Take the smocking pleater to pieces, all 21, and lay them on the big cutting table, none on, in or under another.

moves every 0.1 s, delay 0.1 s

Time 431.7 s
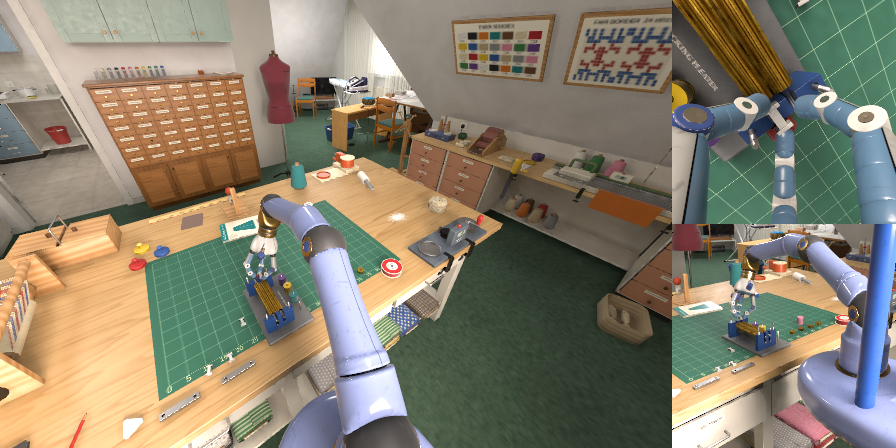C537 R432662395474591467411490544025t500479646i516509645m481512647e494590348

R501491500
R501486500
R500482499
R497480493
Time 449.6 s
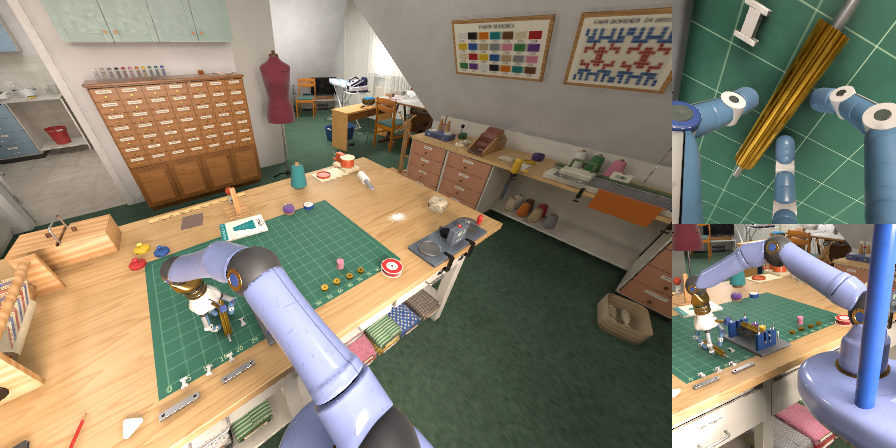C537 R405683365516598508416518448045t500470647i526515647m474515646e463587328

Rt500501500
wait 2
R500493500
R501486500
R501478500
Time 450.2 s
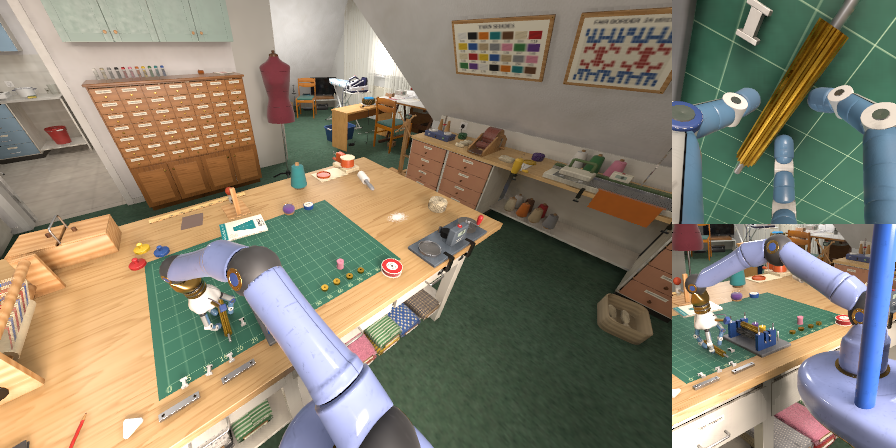C537 R405681365516598509416518448044t500470647i526515647m474515646e463587328

R503472501
R509467504499499501500
R518465505498499502500e523476503
R525466507498499503500e529473504
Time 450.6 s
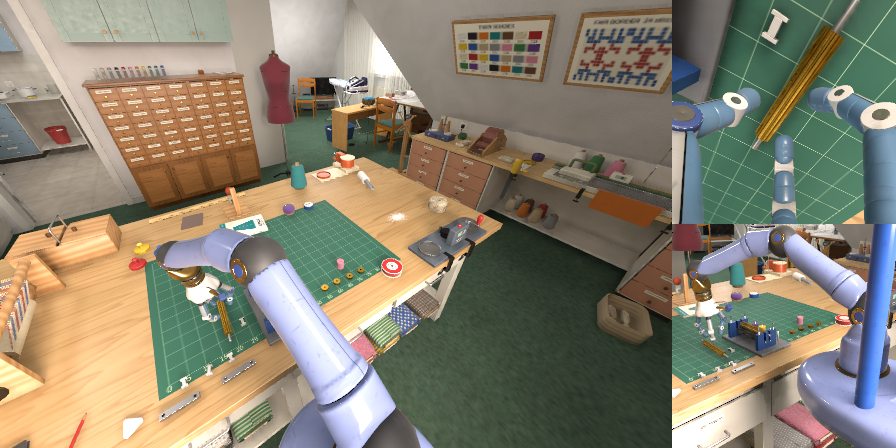C537 R409667367514599508417516447044t500470647i526515647m474515646e469577327

R531470509497499503500
R535478510497498503500
R538487511497498503500
R540493512497498504500
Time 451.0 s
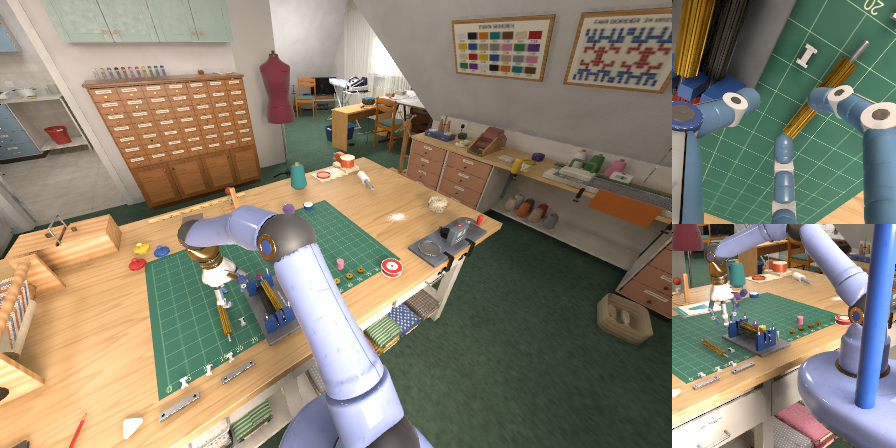C537 R423658371509599505417510445044t500470647i526515647m474515646e484566328

R542497513496498504500
R543502512496498504500
R540508511497499503500
R528516507498499502500
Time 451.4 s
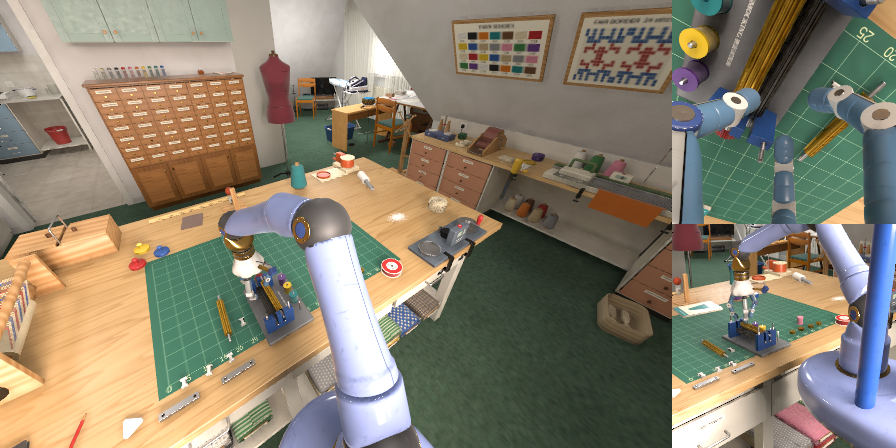C537 R441658376503600500418502442044t500470647i526515647m474515646e497561329

R514524504
R506526502499500501500
R502522500
R501514499500500500500
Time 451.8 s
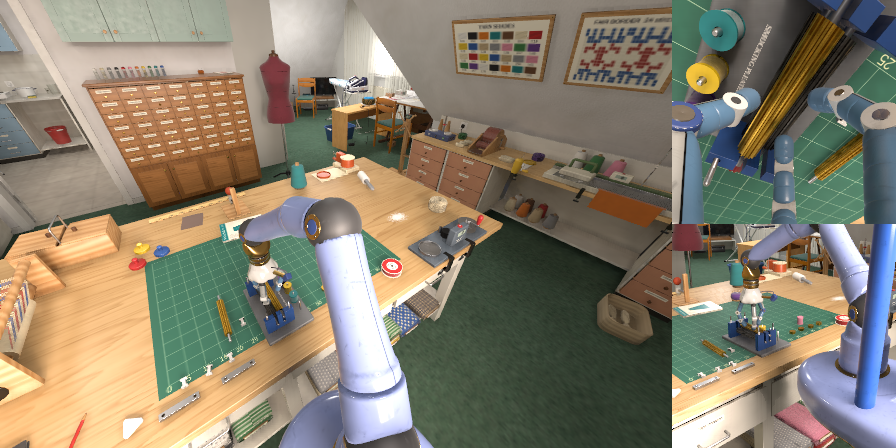C537 R445667377501600499419500442044t500470647i526515647m474515646e499563332

R500507499
hold
hold
hold
Rt500505500i495497500m505497500
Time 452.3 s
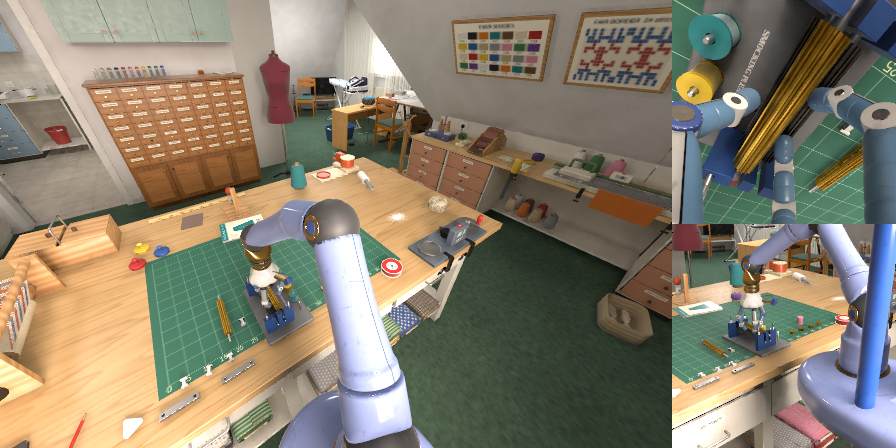C537 R445670376501600499419501442044t500470647i526515647m474515646e499565333

Rt500511500i490494500m509495500
R500500500t500512500i489494500m510494500
Rt500508500i493496500
Rt500505497i494495496m506496497
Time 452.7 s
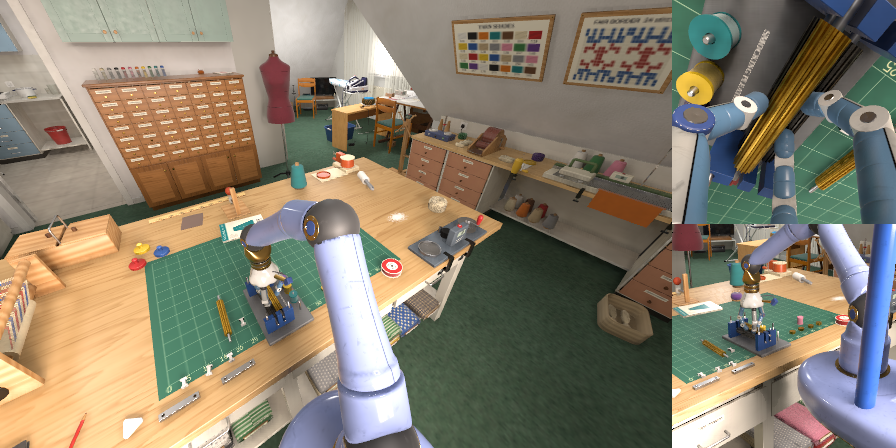C537 R445670376501600499419501442028t500478648i518512648m481512647e498565333

Rt500511493i488490491m512492492
Rt500516491i483487488m516488489
Ri487489491m512490492
Rt500519491i491488494m508489495
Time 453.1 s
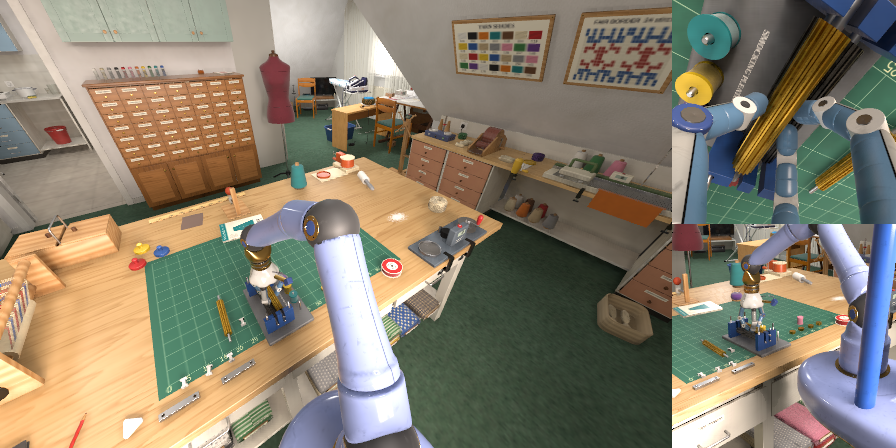C537 R445671376501600499419500442016t500477646i509510642m490510642e499565333

Rt500519492i496489497m504490497
Rt500518492i497488497m503489497
hold
Ri498486496m502487496
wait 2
Rt500519491i499486497m501487497
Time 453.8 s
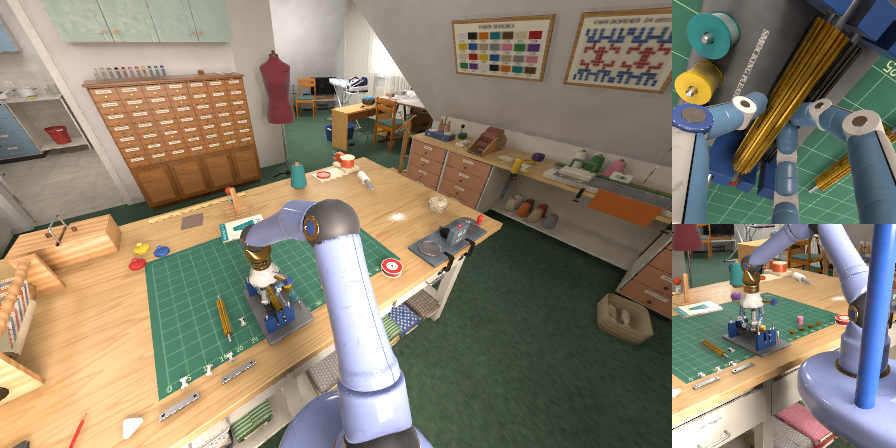C537 R445670376501600499419500442016t500477647i509509643m490509643e499565333

hold
R500498500i501486497m500487497
R500497500
R501494500t500520490m499487496
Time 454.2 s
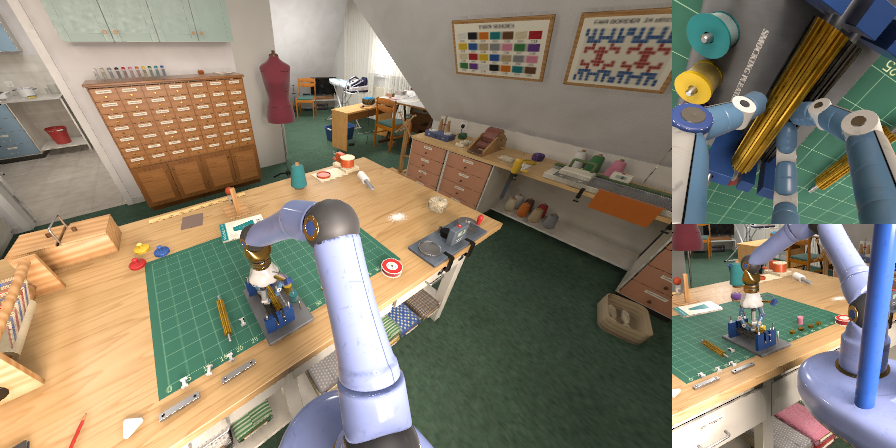C537 R445670376501600499419500442016t500476647i509508644m490508643e499565333

R501492500
R501492500
R501492501
R501491501
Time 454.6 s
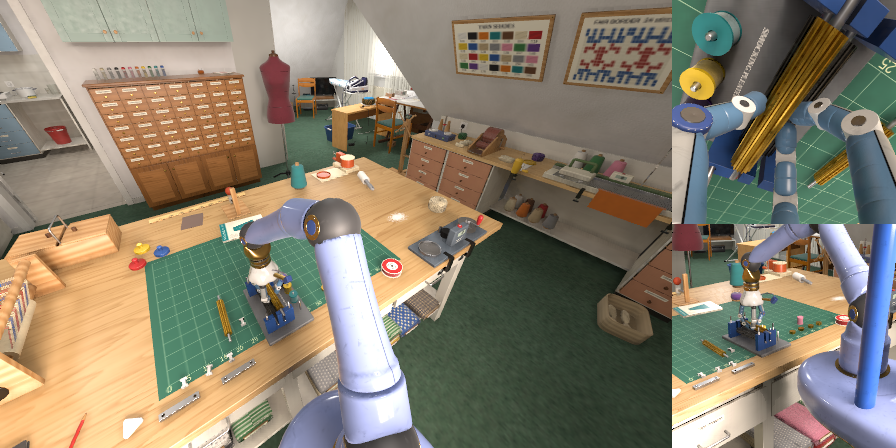C537 R445667376501600499419500442016t500476647i509508644m490508643e499564332

R500491500
R500493500t500521490i502486497m499488498
R499494500
R500494500
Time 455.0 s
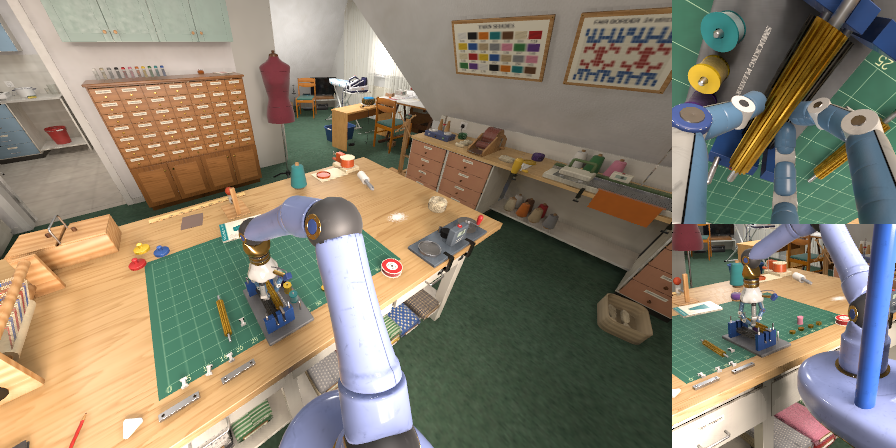C537 R445665376501600499419500442017t500476647i509508643m489507643e499563332

hold
hold
hold
R500496499
R500492499
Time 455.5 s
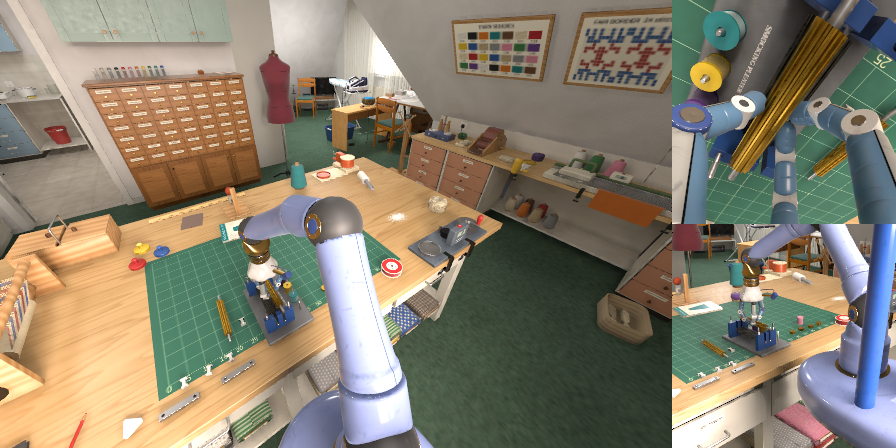C537 R445664376501600499419500442017t500476647i509508643m490507643e500562331

R500487499
R499484499
R493485496
R484488494
